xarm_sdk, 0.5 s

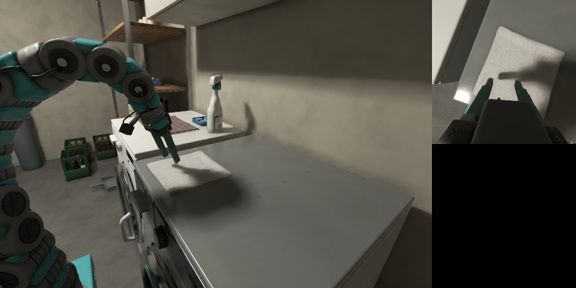R 430 2 895, 32 9 -94, 26 -97 0, 49. Camera 233 -537 1155, 53 77 -37, 83 -56 2
arm.set_servo_cartesian([430.4, 1.9, 894.8, -179.8, -19.6, 14.8])
arm.set_gripper_position(518)

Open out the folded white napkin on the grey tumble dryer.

arm.set_servo_cartesian([409.4, 37.2, 897.0, -179.5, -21.8, 35.4])
arm.set_gripper_position(293)
